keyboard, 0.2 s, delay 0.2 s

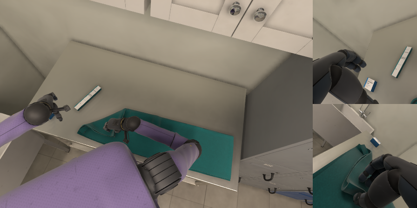R -171 999 297, -13 99 3, -95 -14 27, 23, tips 17 20 106, 26 59 106, 7 59 106. L -376 757 314, 0 100 0, 49 0 -87, 83, tips 17 11 104, 26 -92 107, 7 -92 107. Camera 1034, 6 91 42, 100 -7 0

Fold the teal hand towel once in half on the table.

R> a2 r1 x12 thumb 0 2 0 index 0 -2 0 middle 0 -2 0
